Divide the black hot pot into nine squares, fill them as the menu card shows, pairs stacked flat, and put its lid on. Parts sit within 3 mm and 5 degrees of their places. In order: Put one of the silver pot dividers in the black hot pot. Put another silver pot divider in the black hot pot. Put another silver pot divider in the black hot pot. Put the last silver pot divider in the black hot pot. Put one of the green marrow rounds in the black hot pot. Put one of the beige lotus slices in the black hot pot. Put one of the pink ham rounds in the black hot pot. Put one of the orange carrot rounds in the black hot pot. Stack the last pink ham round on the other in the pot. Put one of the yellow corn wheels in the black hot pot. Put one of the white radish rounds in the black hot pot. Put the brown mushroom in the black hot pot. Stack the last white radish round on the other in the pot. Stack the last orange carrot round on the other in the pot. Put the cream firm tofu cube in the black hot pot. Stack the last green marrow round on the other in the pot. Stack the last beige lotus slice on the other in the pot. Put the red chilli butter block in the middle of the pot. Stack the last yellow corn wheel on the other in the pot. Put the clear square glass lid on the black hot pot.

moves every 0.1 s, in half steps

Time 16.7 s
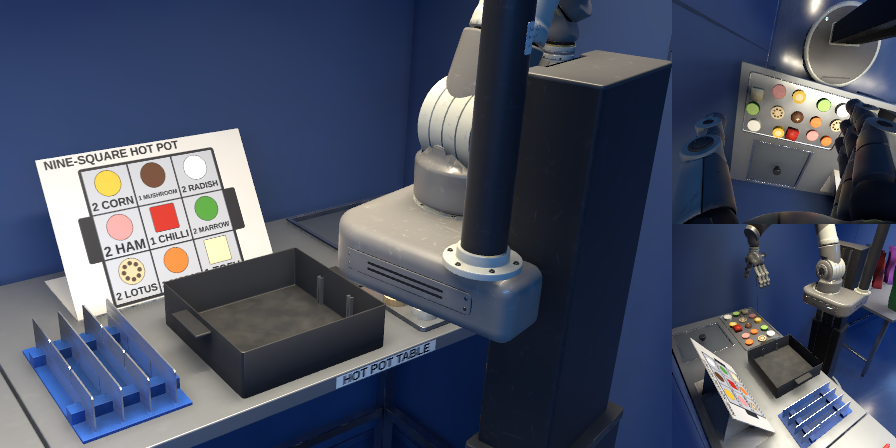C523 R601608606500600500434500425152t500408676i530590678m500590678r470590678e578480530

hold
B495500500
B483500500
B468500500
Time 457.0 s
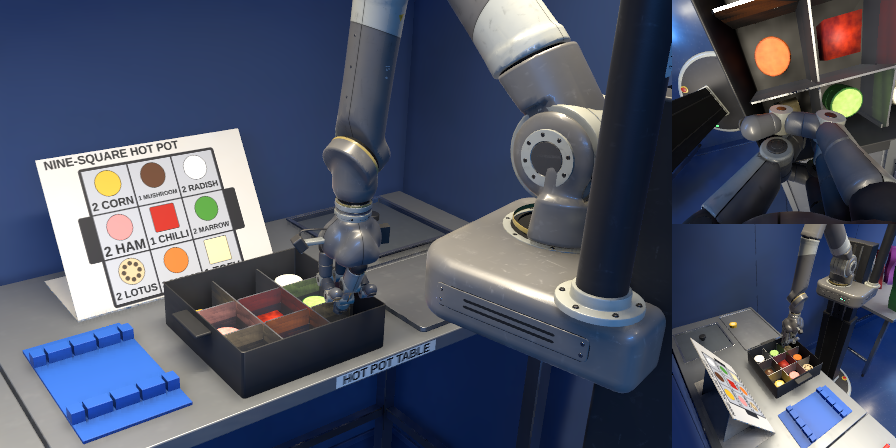C523 R510660546498600505467495594000t500525674i530475619m500540692r470475619e528497525

R506428506
R518424520496500497500
R527434531491500496500e577464498
R524452530492500498500e561478507
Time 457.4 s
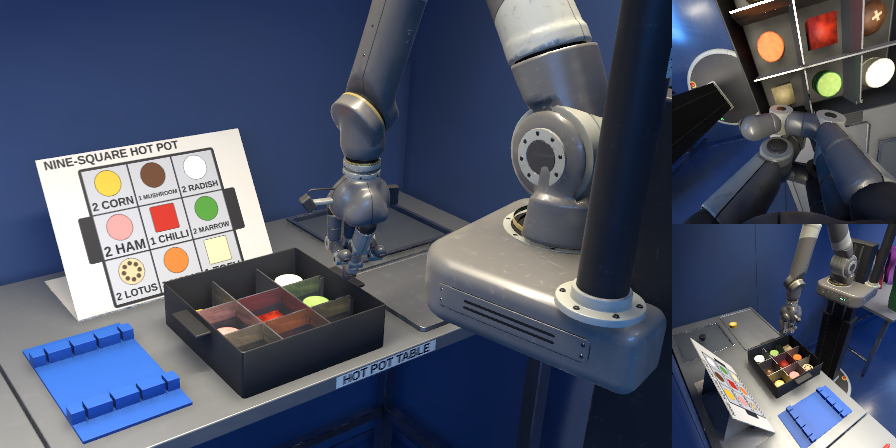C523 R514645551499600502467498594000t500525674i530475619m500540692r470475619e542486520

R517470522495500498500e537488504
R508486509
hold
R499500503499502498500
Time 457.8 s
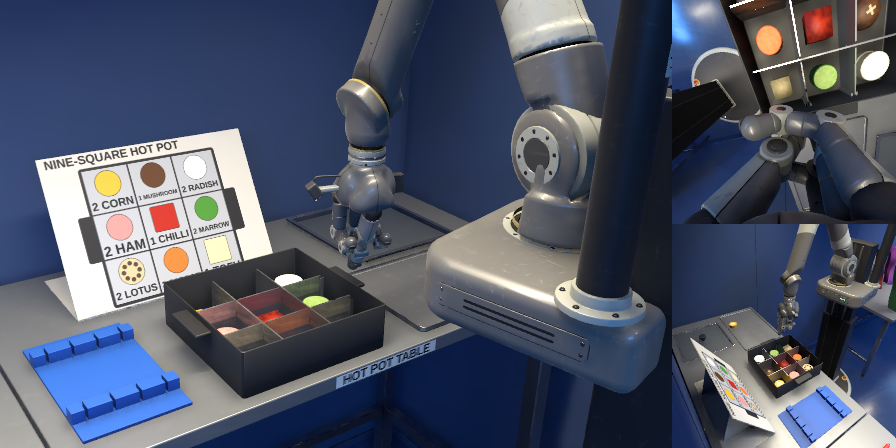C523 R515642552500600500467500594000t500525674i530475619m500540692r470475619e547485520

R501500502
hold
hold
R485504490500504500500
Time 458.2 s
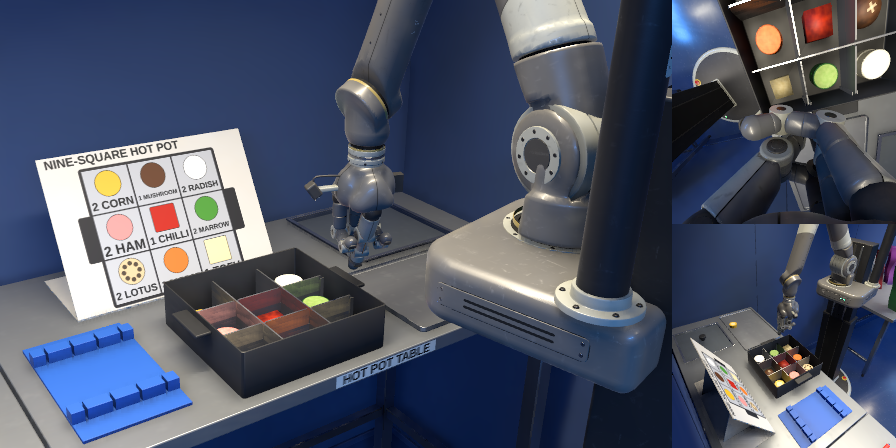C523 R515642552500600500468500595000t500525674i530475619m500540692r470475619e547485520

R469508478501510502500
R447510463503518501500
R429510451503524501500
R419512442503528501500
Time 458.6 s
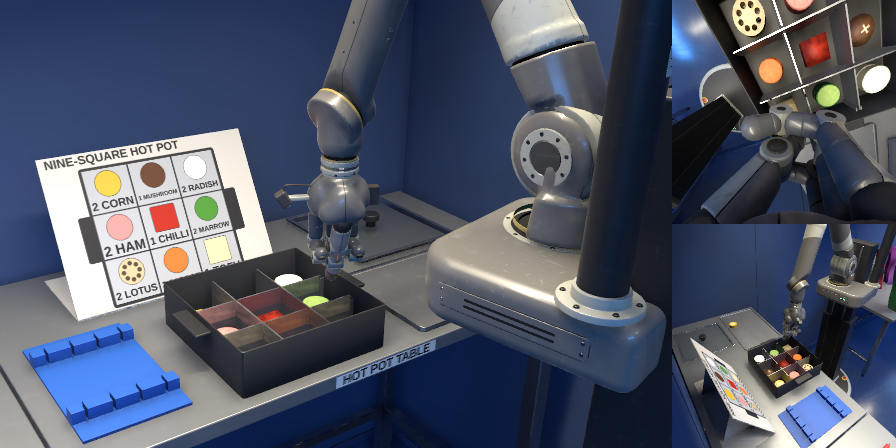C523 R502644543500600501483499599000t500525674i530475619m500540692r470475619e538486516

R418514440503528501500
R417512439503528501500
R416510440503528501500
R418512440503528501500
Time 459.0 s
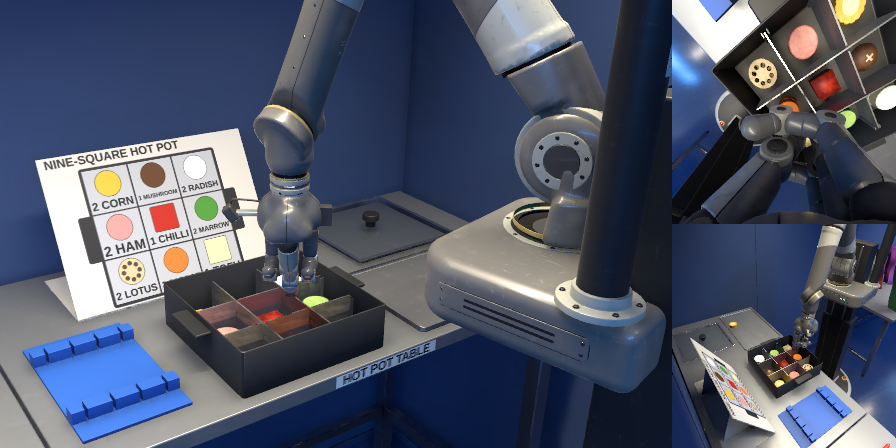C523 R484647530501600503505497600000t500525674i530475619m500540692r470475619e524490506

R423514445504526500500
R438526455503520501500
R455538468501514502500
R476550486
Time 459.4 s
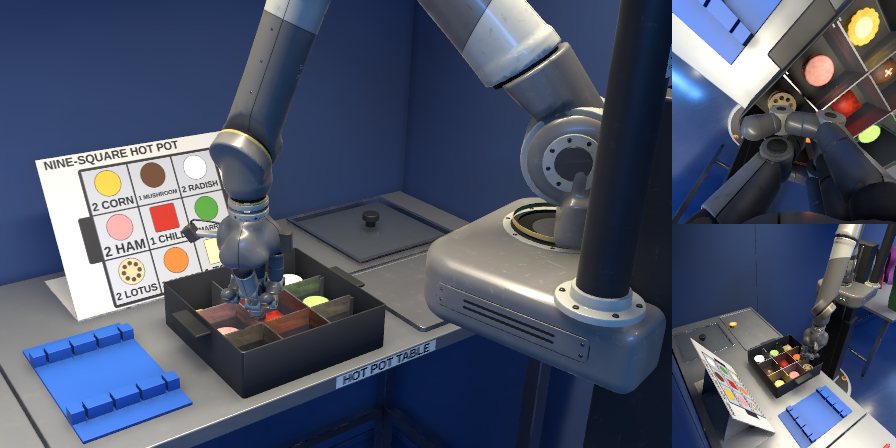C523 R471654522501600505519495598000t500525674i530475619m500540692r470475619e512496497

R492556498500502500500
R501548502
R501538502
R501524502
